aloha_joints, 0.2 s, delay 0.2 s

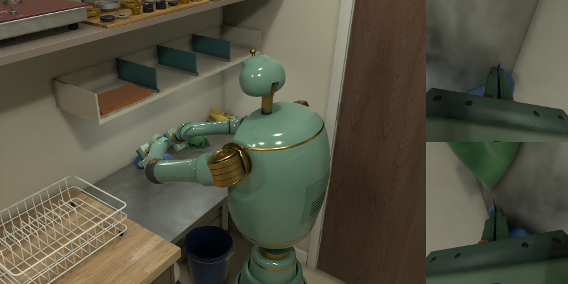R joints 66 18 -67 65 42 -66 -19, 712 -139 888, 71 0 -71, -71 0 -71, 2. L joints 75 8 -83 60 52 -71 -7, 690 50 889, 65 0 -76, 76 0 65, 2. Torso joints 330. Base. Camera -601 1160 1919, 54 -69 -48, -79 -61 -1
[1.311, 0.143, -1.440, 1.051, 0.913, -1.236, -0.114, 0.02, 1.153, 0.311, -1.163, 1.134, 0.733, -1.154, -0.335, 0.02, 0.330, 0.000, 0.000, 0.000]

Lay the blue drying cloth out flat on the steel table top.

[1.362, 0.262, -1.431, 1.303, 0.945, -1.386, 0.004, 0.00, 1.182, 0.372, -1.146, 1.354, 0.807, -1.359, -0.224, 0.00, 0.331, 0.000, 0.000, 0.000]
